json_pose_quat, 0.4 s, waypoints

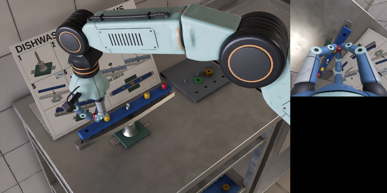R 462 424 155, 0 -1 -100, 98 22 0, 10, tips 0 -12 145, 12 6 146, -12 6 146. Camera -117 537 775, 66 -29 -70, -42 -91 -2
{"arm": {"position": [0.462, 0.424, 0.155], "rotation": [0.001, 0.626, 0.780, -0.003], "gripper": 0.010, "thumb": [0.000, -0.012, 0.145], "index": [0.012, 0.006, 0.146], "middle": [-0.012, 0.006, 0.146]}}

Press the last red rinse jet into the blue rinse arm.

{"arm": {"position": [0.457, 0.456, 0.141], "rotation": [-0.001, 0.625, 0.780, 0.000], "gripper": 0.000, "thumb": [0.000, 0.002, 0.137], "index": [-0.007, -0.004, 0.133], "middle": [0.007, -0.004, 0.134]}}
